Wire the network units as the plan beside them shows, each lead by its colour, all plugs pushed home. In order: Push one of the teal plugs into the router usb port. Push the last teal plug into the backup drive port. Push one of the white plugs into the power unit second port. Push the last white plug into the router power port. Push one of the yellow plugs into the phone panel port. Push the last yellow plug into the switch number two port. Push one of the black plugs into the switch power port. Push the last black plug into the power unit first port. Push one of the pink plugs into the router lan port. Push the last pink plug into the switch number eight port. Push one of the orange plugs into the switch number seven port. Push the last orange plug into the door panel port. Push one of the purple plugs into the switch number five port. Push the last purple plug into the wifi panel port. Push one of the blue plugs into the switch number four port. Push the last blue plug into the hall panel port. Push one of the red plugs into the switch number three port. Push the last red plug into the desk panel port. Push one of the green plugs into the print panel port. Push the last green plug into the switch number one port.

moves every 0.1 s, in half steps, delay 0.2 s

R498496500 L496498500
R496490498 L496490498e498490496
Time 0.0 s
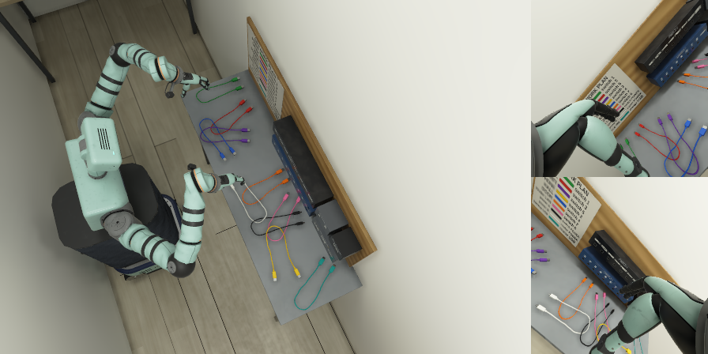C570 R475840365500600500592500539081t513490603i518589604m503589605e439837295 L440834460500600500408500461080t513510603i518411604m503410605e367825493

R492476499500500498500e490474497 L494476499e489470493
R492458497e481452496 L492458497500500498500e483452490
R492446497e482444498 L490446497e482444486
R492444499e486446503 L492444499e488446485
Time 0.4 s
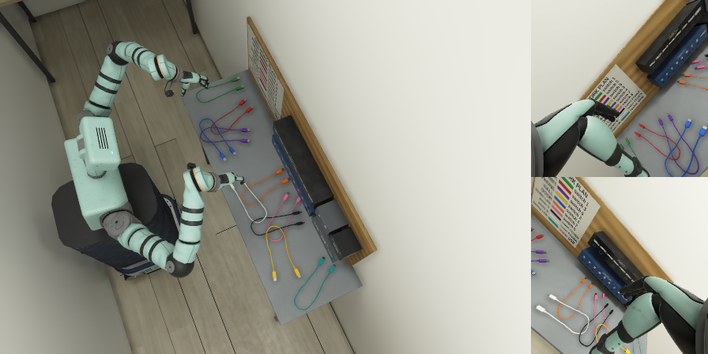C570 R475835365500600500592500539081t513490603i518589604m503589605e436831294 L440829460501600500408500461080t513510603i518411604m503410605e364819491

R496450502e490450505 L498450500e493450487
R502456502e490452503 L502456502e493452489
R502460502e490454501 L502460502e493456491
R500462500e492458501 L500462500e495458492
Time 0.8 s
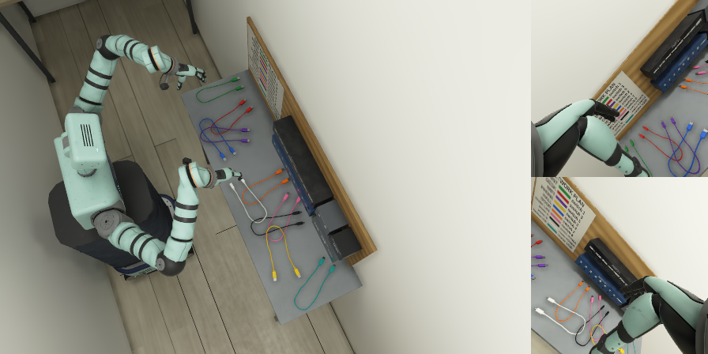C570 R474824364500600500592500539081t513490603i518589604m503589605e433819294 L439818459501600499408500461080t513510603i518411604m503410605e361807488

R498460500e492456501 L498462500e495458492
R500462500e492456501 L498464502e495458492
R500474502e494464501 L500476502e498466496
R500490502e498482500 L502490502500500500500e502482498
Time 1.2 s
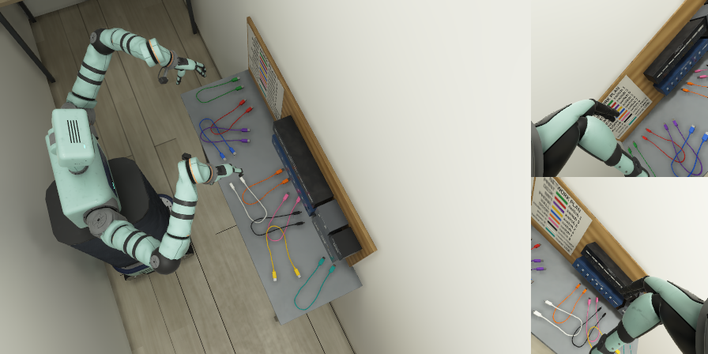C570 R474816364500600500592500539081t513490603i518589604m503589605e430809294 L439810460501600499408500461080t513510603i518411604m503410605e359797487

R500498502500500502500
hold
hold
hold
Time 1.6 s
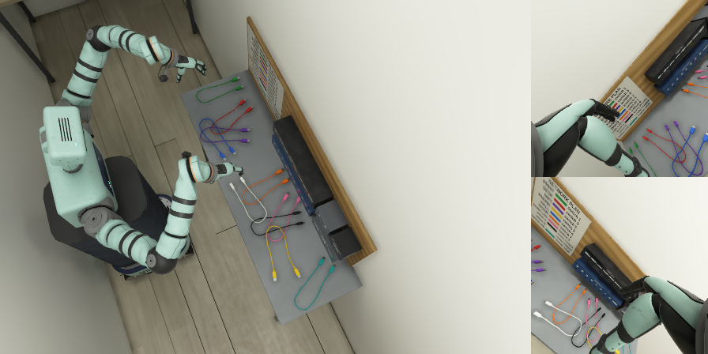C570 R475816365499600500592501539081t513490603i518589604m503589605e430806294 L440810460500600499408500461080t513510603i518411604m503410605e359795487

R494494499
Li499500500m500504500
Li498500500m500524497
Li496500500m501545480
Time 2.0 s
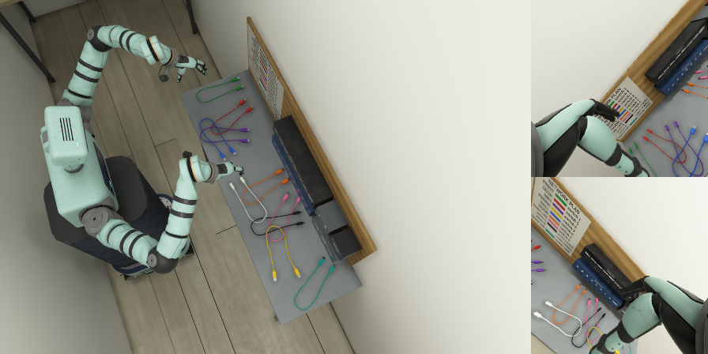C570 R475815365499600500592500539081t513490603i518589604m503589605e430806294 L440809460501600500408500461080t513510603i517411604m503413605e358795486

Li496500500m501546466
Lm501529462
Lm500509477
Lm501502489
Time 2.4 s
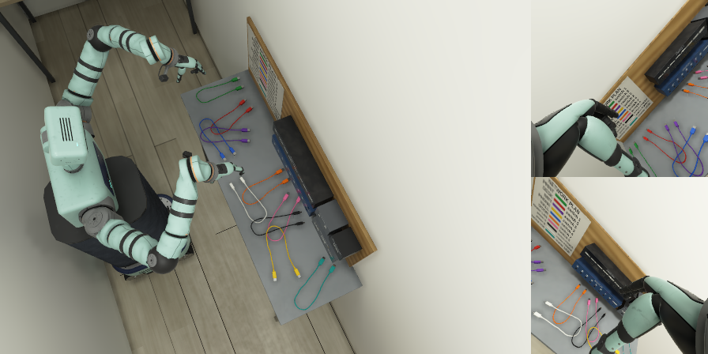C570 R475815365499600500592501539081t513490603i518589604m503589605e430806294 L440809460500600499408500461061t513510603i514412604m504461575e358795486

Lm501501496
hold
Ri499500500m500496500
Ri498500500m500476497 Lm500500499
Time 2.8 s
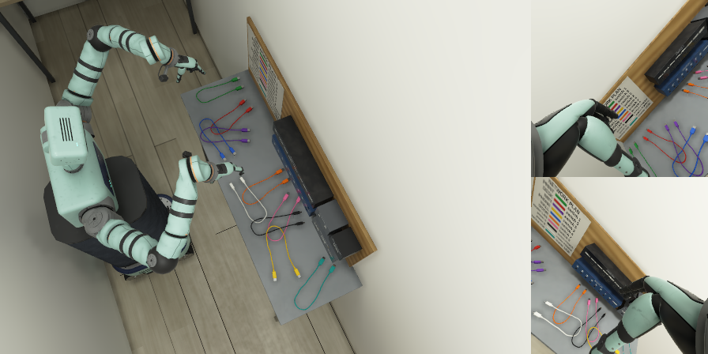C570 R475815365499600500592500539081t513490603i518589604m503589605e430806294 L440809460500600499408500461060t513511603i513412604m506463563e358795486

Ri496500500m501455480
Ri496500500m501454466
Rm501471462
hold
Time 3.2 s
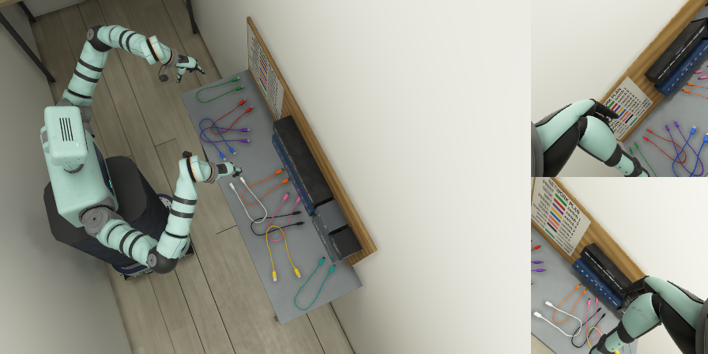C570 R475815365499600500592500539066t513490603i514589604m504547588e430806294 L440809460500600499408500461060t513511603i513412604m505463562e358795486

hold
Rm501500496
Rm500500498
Rm500500499 L498502500500502500500
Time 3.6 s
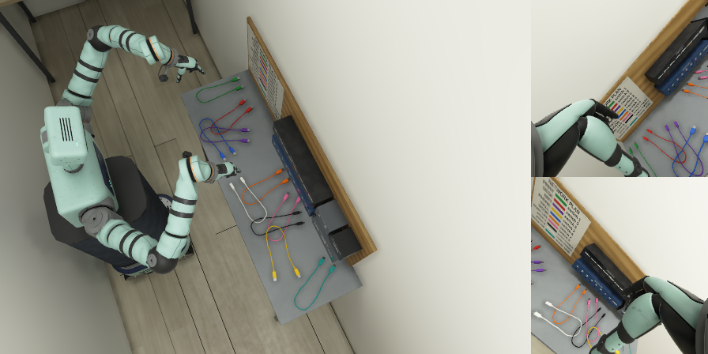C570 R475815365499600500592500539060t513490603i513588604m505537563e430806294 L440809460500600499408500461060t513511603i513412604m505463562e358795486

L502516502502508502500
L507538505505518506500
L509560509505528506500
L509580511505536506500
L509598513507544505500
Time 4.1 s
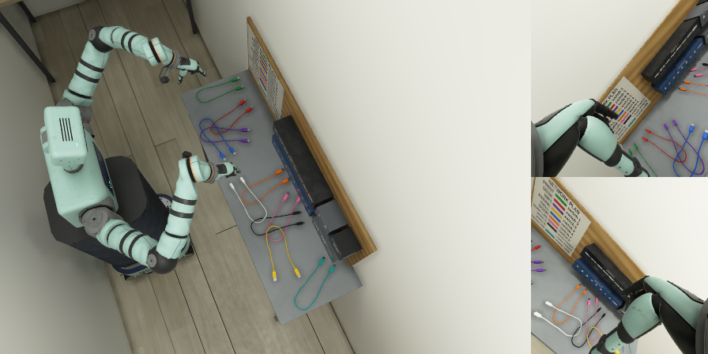C570 R475815365499600500592500539060t513489603i513588604m505537563e430806294 L441816460498600502404498471060t513511603i513412604m505463562e360800490

L505612514508550503500e506586540
L497620514510556501500e496598543
Re502500504 L491624515512560495500e482600542
L483624512513562489500e468602540
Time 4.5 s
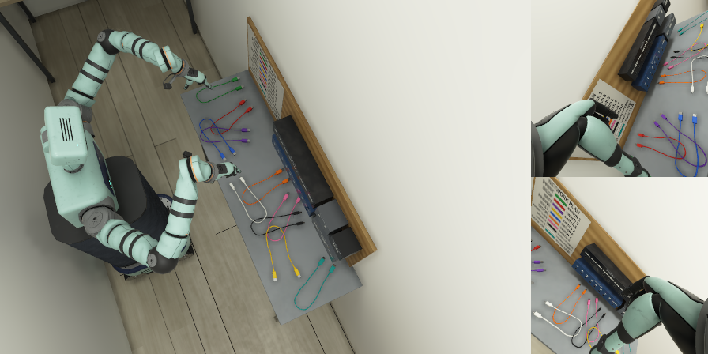C570 R475815365499600500592500539060t513489603i513588604m505537563e430806294 L444839463496600509400496505060t513511603i513412604m505463562e360818498

L475620511516562484500e459606534
L467612509518560480500e451602527
L463602508520556476500e438592522
L458588504523552473500e431580517
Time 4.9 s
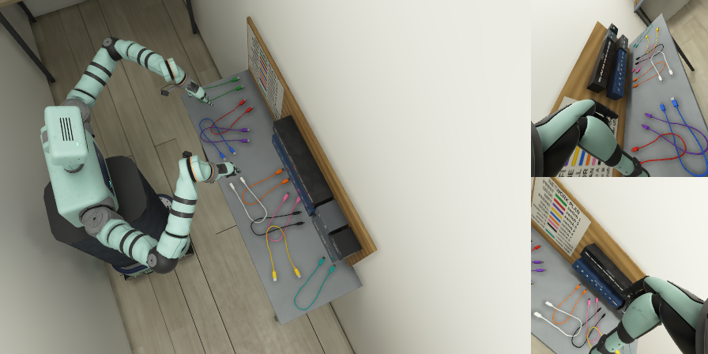C570 R475815365499600500592500539060t513489603i513588604m505537563e430806294 L440866466513597519413502550060t513511603i513412604m505463562e350840506

R498498498 L454574501525548471500e433572509
L456560499525542471500e432560505
L457548496523536473500e434546503
L461534496522530476500e444534500
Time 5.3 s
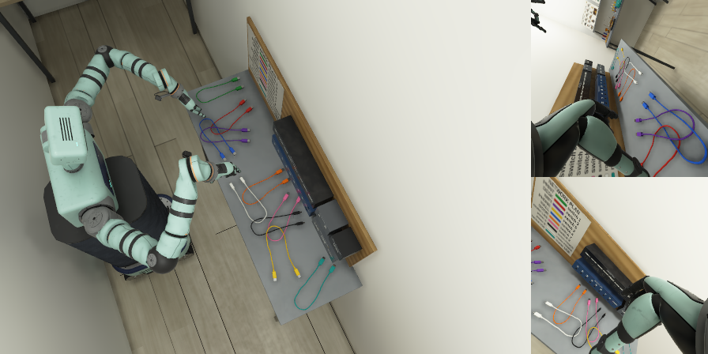C570 R475815365499600500592500539060t513489603i513588604m505537563e430806294 L431886467545586526442506581060t513511603i513412604m505463562e335855509

L467522495518524480500e455528497
L473514495514518484500
L481508496511512489500
hold
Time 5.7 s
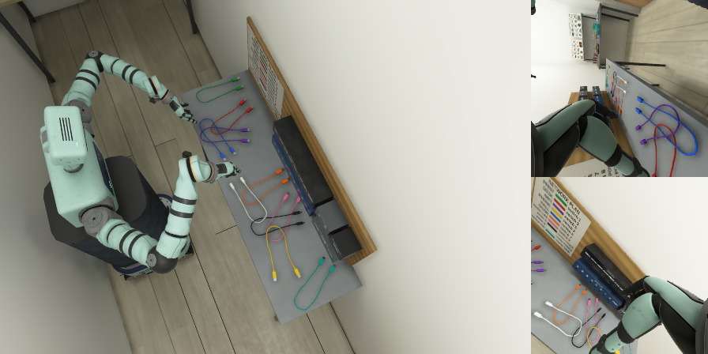C570 R475815365499600500592500539060t513489603i513588604m505537563e430806294 L425891466561574527458502591060t513511603i513412604m505463562e324861509

L498498498
L498498498500500500500
hold
hold
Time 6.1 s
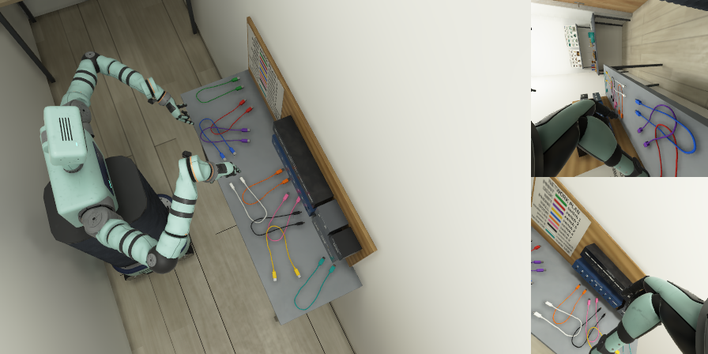C570 R475815365499600500592500539060t513489603i513588604m505537563e430806294 L423892466565571527462500592060t513511603i513412604m505463562e322861509

hold
hold
L498494498
hold
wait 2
